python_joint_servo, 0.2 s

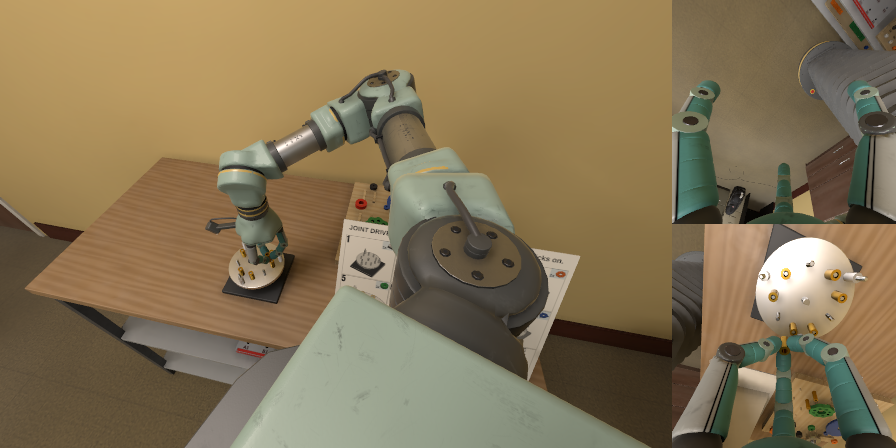R joints 87 62 -107 117 -126 88 -70, 411 -320 122, -1 -1 -100, 19 -98 1, 6, tips 0 -11 146, 10 6 146, -9 5 146. L joints 112 60 -74 122 -119 146 -79, 346 292 429, 0 0 -100, 0 -100 0, 142, tips 0 82 147, 71 -41 147, -71 -41 147. Torso joints 489. Base. Head -58 48. Camera 68 -67 673, 35 -57 -74, -85 -53 0
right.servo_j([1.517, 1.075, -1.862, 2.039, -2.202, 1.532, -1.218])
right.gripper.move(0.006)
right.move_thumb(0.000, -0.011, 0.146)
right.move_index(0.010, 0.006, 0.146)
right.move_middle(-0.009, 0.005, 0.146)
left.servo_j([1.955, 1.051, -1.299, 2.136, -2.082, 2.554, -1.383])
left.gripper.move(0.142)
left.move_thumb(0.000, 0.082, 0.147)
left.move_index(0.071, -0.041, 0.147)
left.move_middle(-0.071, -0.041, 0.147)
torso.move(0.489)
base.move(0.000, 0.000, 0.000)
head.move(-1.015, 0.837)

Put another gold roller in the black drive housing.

right.servo_j([1.474, 1.017, -1.851, 2.016, -2.223, 1.506, -1.145])
right.gripper.move(0.000)
right.move_thumb(0.000, -0.003, 0.141)
right.move_index(-0.002, -0.001, 0.139)
right.move_middle(0.002, 0.000, 0.140)
left.servo_j([1.955, 1.052, -1.297, 2.138, -2.080, 2.555, -1.381])
head.move(-1.013, 0.837)
